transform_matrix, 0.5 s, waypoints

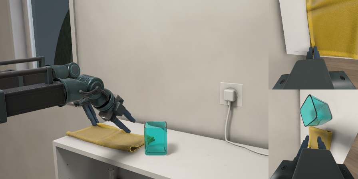R 692 400 1040, 52 52 -68, -48 -48 -73, 30. L 569 659 981, 37 6 -93, -65 -70 -30, 4. Camera 606 -622 1362, 10 98 -19, 99 -11 -3
right matrix: 0.709 -0.480 0.516 0.692 -0.705 -0.481 0.521 0.400 -0.002 -0.733 -0.680 1.040; gripper: 0.030
left matrix: 0.663 -0.649 0.373 0.569 -0.715 -0.697 0.057 0.659 0.223 -0.304 -0.926 0.981; gripper: 0.004

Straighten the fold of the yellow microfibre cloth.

right matrix: 0.709 -0.481 0.515 0.692 -0.705 -0.481 0.521 0.400 -0.003 -0.733 -0.681 1.040
left matrix: 0.657 -0.696 0.290 0.563 -0.688 -0.710 -0.147 0.669 0.309 -0.103 -0.946 0.976; gripper: 0.000
